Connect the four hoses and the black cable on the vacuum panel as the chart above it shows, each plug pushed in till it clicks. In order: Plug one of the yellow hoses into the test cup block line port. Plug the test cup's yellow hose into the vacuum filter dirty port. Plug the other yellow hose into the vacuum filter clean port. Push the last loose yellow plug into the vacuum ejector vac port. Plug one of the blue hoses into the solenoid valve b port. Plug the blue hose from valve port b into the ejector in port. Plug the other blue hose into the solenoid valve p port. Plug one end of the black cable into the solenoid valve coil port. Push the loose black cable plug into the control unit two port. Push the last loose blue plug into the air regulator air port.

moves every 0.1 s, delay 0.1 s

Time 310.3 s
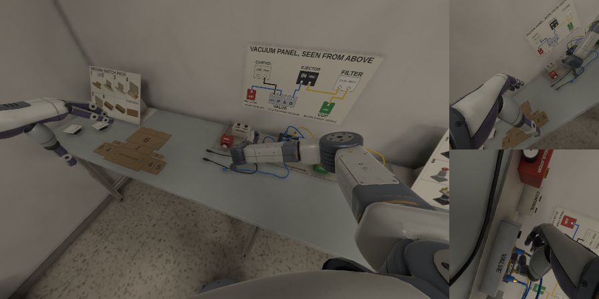C546 R544634392586540532466498594013t517528606i517567607m506544572r490541563l479540557e579579326 L425559315515594531459534415096t515512623i521394624m504394625r487393622l472396602e365573230 E487546

R469481494495508515500e485492507
R472482497494510519500r500499501l500500501
R473486499494510521500r500499501
R472490500495511523500
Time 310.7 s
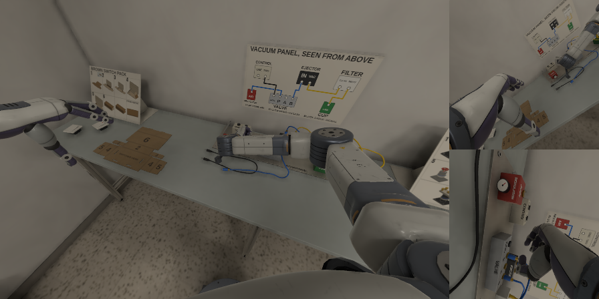C546 R533628390580556521476498597012t517528606i517566607m506544574r490541564l478539559e574576328 L425559315515594531459534415096t515512623i521394624m504394625r487393622l472396602e365573230 E487546

R472493501496511523500r500500501
R472495502497511523500r500500501
R472496502498510523500
R472499502499510523500
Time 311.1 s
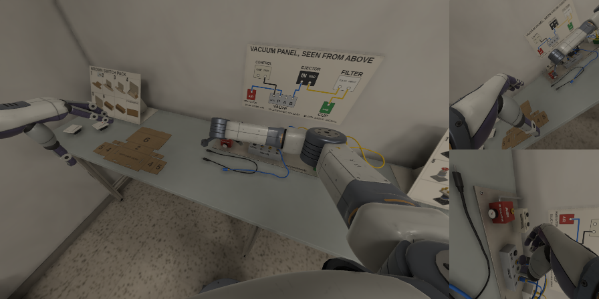C546 R519626389556582504493500600012t517528606i517566607m506544574r490540566l478539560e568578328 L425559315515594531459534415096t515512623i521394624m504394625r487393622l472396602e365573230 E487546

R472501502500511523500e491506499
R473503503501511523500e494507498
R474505503502510523500e496510497
R474509503503511524500
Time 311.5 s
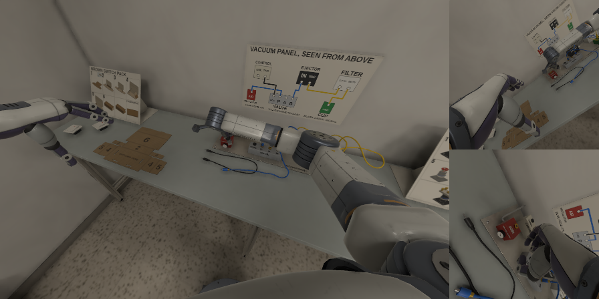C546 R507626390531595498507500600012t517528606i517566607m506544574r490540566l478539560e566580328 L425559315515594531459535415096t515512623i521394624m504394625r487393622l472396602e365573230 E487546

R475511503504511523500
R477514502505510523500
R478516502506510523500
R481520502506511522500
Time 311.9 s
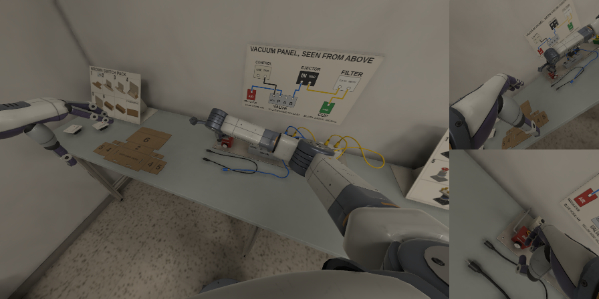C546 R494632391493600501524501597012t517528606i517566607m506544574r490540566l478539560e565590324 L425559315515594531459534415096t515512623i521394624m504394625r487393622l472396602e365573230 E487546

R484523501506510521500
R490522500506507516500
R495519500504505510500e504513491
R498511500502503505500
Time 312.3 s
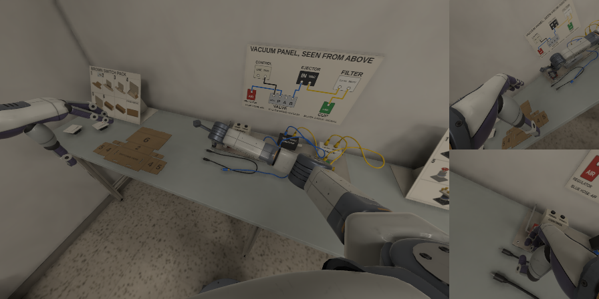C546 R488640391469595510535501594012t517528606i517566607m506544574r490540566l478539560e566597320 L425559315515594531459535415096t515512623i521394624m504394625r487393622l472396602e365573230 E487546

hold
hold
hold
R494506503501499500500t500502500i500498500
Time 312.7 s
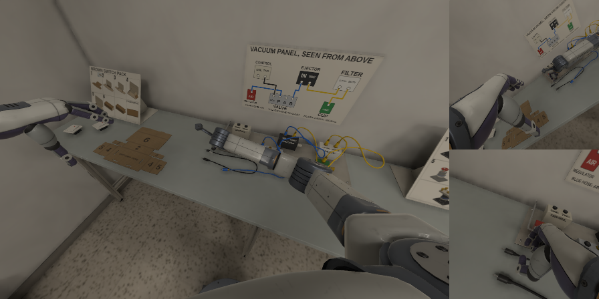C546 R487643391465593512537502593012t517528606i517566607m506544574r490540566l478539560e566599319 L425559315515594531459535415096t515512623i521394624m504394625r487393622l472396602e365573230 E487546

R489514506t501504499i501496499m500500498r500500498l501500498
R486520507501499500500t501500500i500499500m500500501r500500501l501500500
R487520506i500501500m500500501r500500501
R491518504t500498501r500500501
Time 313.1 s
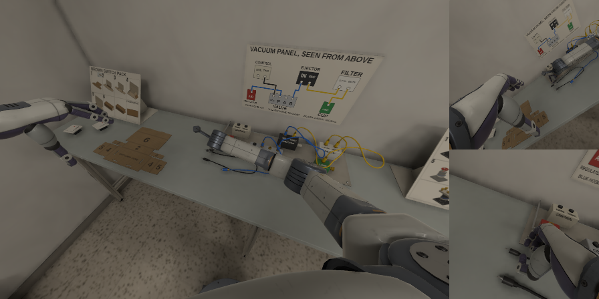C546 R483648394465593513536500593009t518530606i518564607m506543574r490540566l479539559e560600318 L425559315515594531459534415096t515512623i521394624m504394625r487393622l472396602e365573230 E487546

R494515503501500500500
R497511501
R499508500
hold
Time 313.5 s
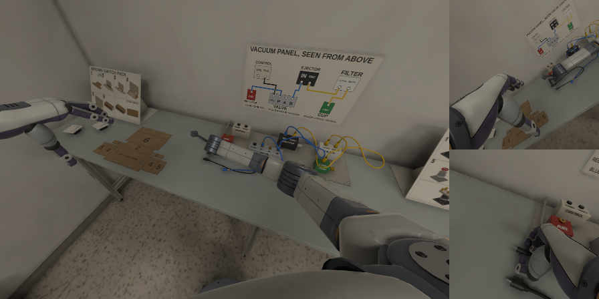C546 R480654395465593514536500593011t518528607i518566607m506544574r490540566l479539559e557602318 L425559315515594531459534415096t515512623i521394624m504394625r487393622l472396602e365573230 E487546

R501504500
hold
Rt500505500i500496501
hold
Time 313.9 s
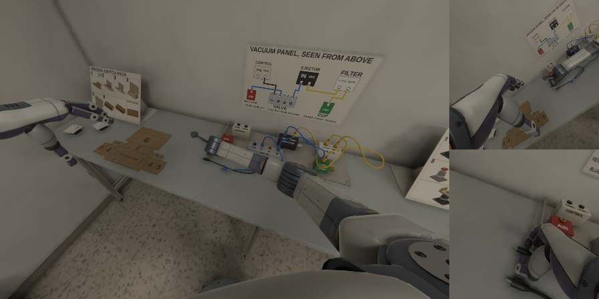C546 R480654395465593515536499593011t518528607i518565607m506544574r490540566l479539559e557602318 L425559315515594531459535415096t515512623i521394624m504394625r487393622l472396602e365573231 E487546

Ri500496501
R500504499t500502500i500495500
hold
Rt500498500i501495500
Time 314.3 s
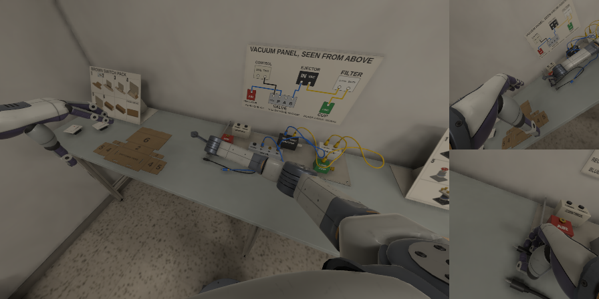C546 R480654395465593515536499593004t518533607i518562608m506544574r490540566l479539559e557602318 L425559315515594531459535415096t515512623i521394624m504394625r487393622l472396602e365573230 E487546

Rt500496500i501495500
Ri501495500
Ri500495500
Ri500495500
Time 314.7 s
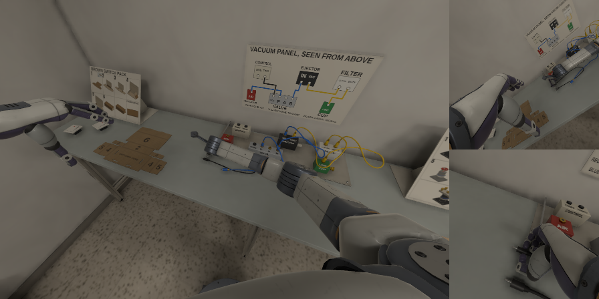C546 R480654395465593514536499593005t518530607i519556608m506544574r490540566l479539559e557602318 L425559315515594531459535415096t515512623i521394624m504394625r487393622l472396602e365573230 E487546

Rt500501500i499500500
Rt501508497i501495496m500500498r500500499l500500499
Rt501515493i502489492m500500497r500500497l500500497
Rt502518490i504485489m500500497
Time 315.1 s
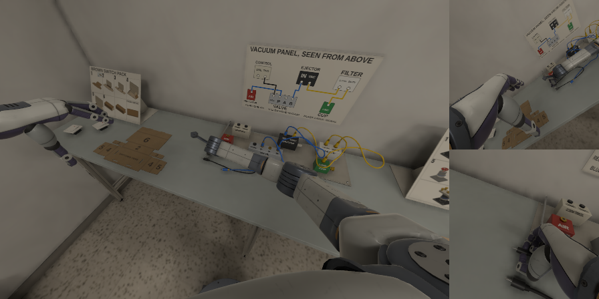C546 R480654395465593514536499593002t518532606i519554607m506544573r490540566l479539559e557602318 L425559315515594531459535415096t515512623i521394624m504394625r487393622l472396602e365573230 E487546

Rm500500497r500500497l500500497
Rt502517491i503482489m500500497r500500497
Ri504483489m500500497l501501498
Rm500500497r500500497l501501498
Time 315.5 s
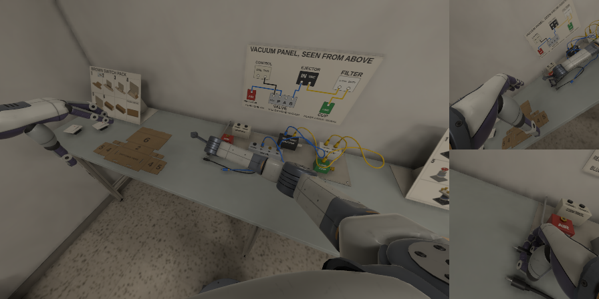C546 R480654395465593514536499593000t518534606i519555608m506544569r490540561l479540555e557602318 L425559315515594531459535415096t515512623i521394624m504394625r487393622l472396602e365573230 E487546

hold
Rm500500497r500501497l500500498
R501499501
R501495501m500500497r500501498l500500498
R501490501t501515491i504484489m500501498r500501498l500501498
